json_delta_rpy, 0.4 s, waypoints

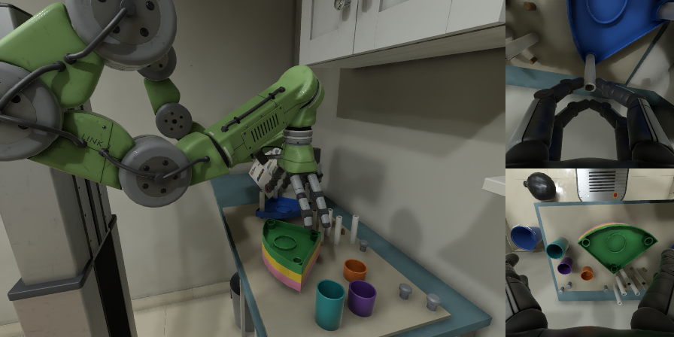R 371 -117 227, 0 0 -100, 0 100 0, 126, tips 18 -101 127, 18 102 129, -18 102 129, -18 -102 129. L 612 244 132, 30 5 -95, -17 99 -1, 11, tips 19 13 146, 18 -14 146, -18 -6 143, -18 5 143. Base. Camera 147 -586 478, 25 92 -29, 96 -26 0

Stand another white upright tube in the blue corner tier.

{"right": {"position": {"x": 0.0, "y": -0.2, "z": -0.1}, "thumb": {"thumb_x": 0.0, "thumb_y": -0.6, "thumb_z": 0.2}, "index": {"index_x": 0.0, "index_y": -0.5, "index_z": 0.0}, "middle": {"middle_x": 0.0, "middle_y": -0.5, "middle_z": 0.0}, "ring": {"ring_x": 0.0, "ring_y": 0.5, "ring_z": 0.0}}, "left": {"position": {"x": 0.2, "y": -0.4, "z": -9.1}, "grip": 0.00, "thumb": {"thumb_x": -0.1, "thumb_y": -13.1, "thumb_z": -6.1}, "index": {"index_x": 1.0, "index_y": 19.4, "index_z": -8.3}, "middle": {"middle_x": 0.0, "middle_y": 10.3, "middle_z": -5.2}, "ring": {"ring_x": 0.0, "ring_y": -10.2, "ring_z": -5.1}}, "base": {"forward": 0.1, "left": -0.1, "turn_left": 0.0}}
